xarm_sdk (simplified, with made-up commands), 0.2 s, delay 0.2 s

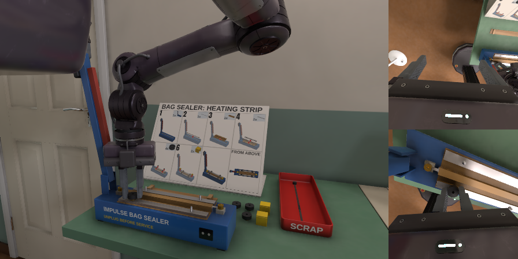R 333 -25 87, 0 0 -100, 41 -91 0, 23. L 494 289 401, 0 0 -100, 0 -100 0, 110. Base. Camera -130 -349 341, 92 33 -18, 34 -94 0
right.set_servo_cartesian([333.3, -25.4, 86.8, -180.0, 0.2, 24.1])
right.set_gripper_position(174)
left.set_servo_cartesian([494.1, 289.2, 401.4, 179.9, 0.1, 0.0])
left.set_gripper_position(850)
base.move(0.0, 0.0, 0.0)

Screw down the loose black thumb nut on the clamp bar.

right.set_servo_cartesian([335.0, -24.3, 86.9, -179.9, 0.1, 24.1])
right.set_gripper_position(290)
left.set_servo_cartesian([494.6, 289.6, 401.2, 180.0, 0.1, 0.0])
base.move(0.2, -0.1, 0.0)
